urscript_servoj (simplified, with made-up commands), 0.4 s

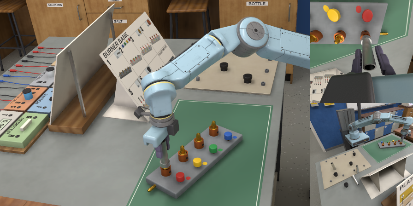R joints -18 62 48 55 -70 93 -139, 603 398 114, 0 0 -100, 21 98 0, 31. Torso joints 518. Base. Camera 261 1320 860, 31 -80 -52, -95 -30 -11
servoj([-0.3203, 1.0805, 0.8291, 0.9531, -1.2158, 1.6193, -2.4270])
rq_move(147)
set_torso([0.518])
set_base([0.000, 0.000, 0.0000])

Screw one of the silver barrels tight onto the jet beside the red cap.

servoj([-0.3263, 1.0894, 0.8335, 0.9327, -1.2270, 1.6314, -2.6335])
